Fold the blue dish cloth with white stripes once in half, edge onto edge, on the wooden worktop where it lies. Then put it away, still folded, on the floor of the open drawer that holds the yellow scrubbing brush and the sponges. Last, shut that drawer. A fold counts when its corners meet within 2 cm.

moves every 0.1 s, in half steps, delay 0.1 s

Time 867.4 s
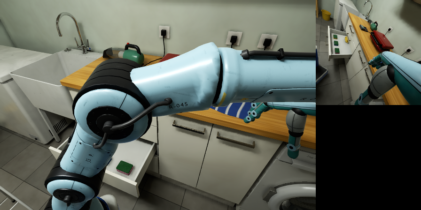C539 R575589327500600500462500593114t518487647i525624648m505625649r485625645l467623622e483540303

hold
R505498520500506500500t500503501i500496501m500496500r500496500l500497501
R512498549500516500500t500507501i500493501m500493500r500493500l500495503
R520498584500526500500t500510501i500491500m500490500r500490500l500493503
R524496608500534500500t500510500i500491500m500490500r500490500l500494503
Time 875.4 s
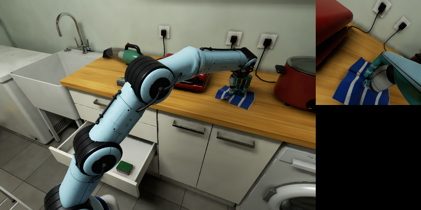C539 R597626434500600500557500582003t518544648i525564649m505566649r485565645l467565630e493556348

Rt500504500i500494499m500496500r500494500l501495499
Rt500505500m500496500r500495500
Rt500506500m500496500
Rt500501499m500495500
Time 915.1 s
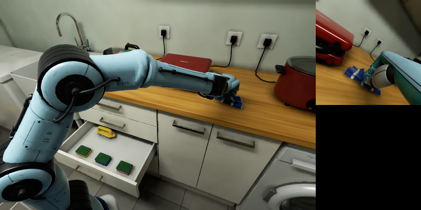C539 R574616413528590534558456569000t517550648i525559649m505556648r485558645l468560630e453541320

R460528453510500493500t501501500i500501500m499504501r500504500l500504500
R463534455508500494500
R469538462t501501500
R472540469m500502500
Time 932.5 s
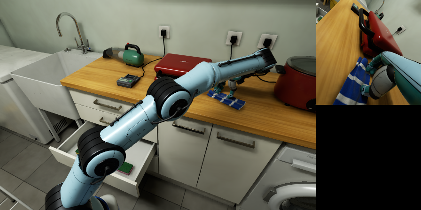C539 R585625430512598512437499577047t518523648i525588649m505588649r485589644l467591630e506574350

R499512498
R500500500
hold
hold
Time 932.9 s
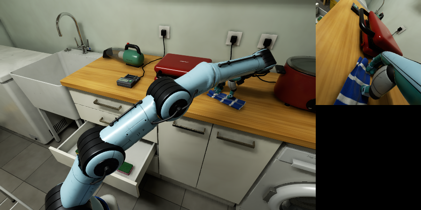C539 R585625430512598512437498577047t518524648i525588649m505588649r485589644l467591630e506574350

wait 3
R499500498
R498500490
R493502481
R489502472
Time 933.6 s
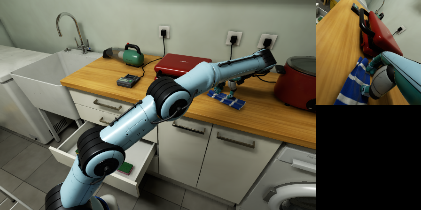C539 R585625429512598512437498577047t518524648i525588649m505588649r485589644l467591630e505573349

R486502467
R487502464
R487504464
R487504464
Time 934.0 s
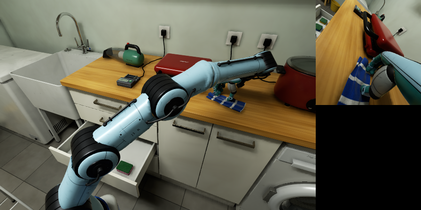C539 R583625424513598512437498577047t518524648i525589649m505588649r485589644l467591630e502568345

R486504465
R486504465500498500500i501499500
R486504465
R486504465i501498500
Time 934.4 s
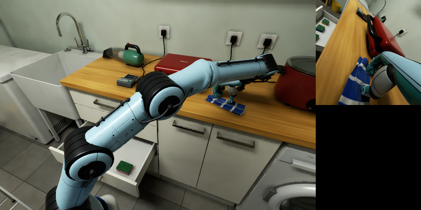C539 R580625418513598513436498577047t517524648i525589649m505588649r485589644l467591630e499564341

R488504466
R491504476
hold
Rt501499500
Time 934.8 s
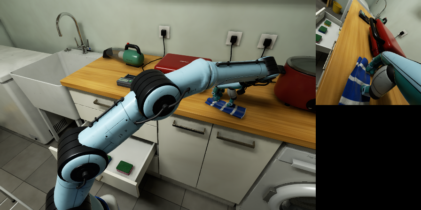C539 R578625413512598513436498577046t517524648i525588649m505588649r485589644l467591630e496562338

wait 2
R501490502t502499501i500500501
R504476503
R506462504501500502500t501500500
R513456499504500503500t499501499i500500499
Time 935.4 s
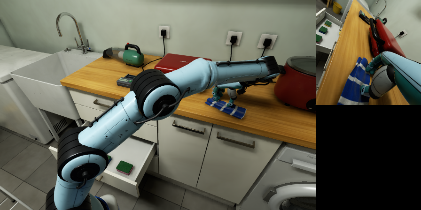C539 R579623413512598513436498577048t519522649i525588650m505588649r485589644l467591630e497562339

R539468484513502509500
R567478468523504516500t499500500
R593496454530506521500
R602504450535506523500
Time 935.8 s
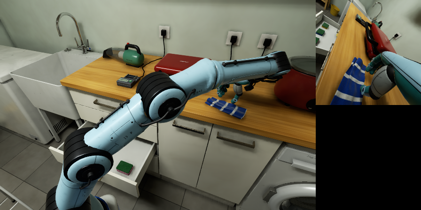C539 R586618411507598521438488577047t518523648i525588649m505588649r485589644l467591630e506568336

R603508447536506525500
R598510449535506523500
R582508454530504521500
R563508466523504516500
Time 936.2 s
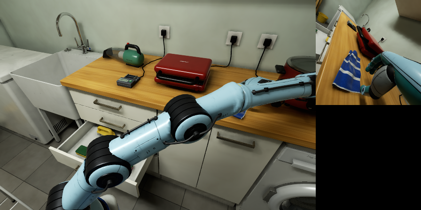C539 R602618403494592540444464574047t518523648i525588649m505588649r485589644l467591630e523585330

R539504479515502508500
hold
R505500497
R500500500501500502500
